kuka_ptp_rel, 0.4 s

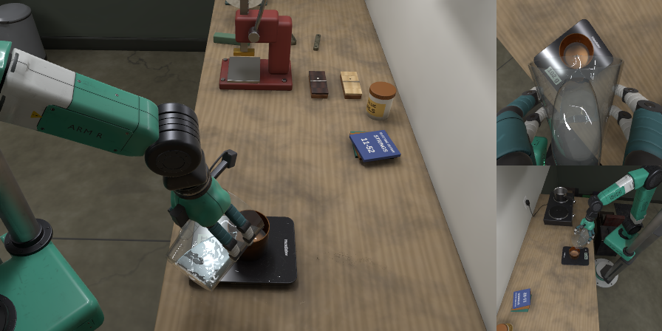R joints -60 10 114 10 45 45, 245 384 172, 0 23 -97, 99 16 3, 104, tips 18 -62 148, 18 58 147, -18 55 147, -18 -59 147. Torso joints 768. Camera 636 90 799, -52 50 -69, 69 73 0

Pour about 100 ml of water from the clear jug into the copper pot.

PTP_REL {A1 1.33, A2 -0.85, A3 2.24, A4 3.21, A5 -2.75, A6 -3.73}
GRIP(89.8)
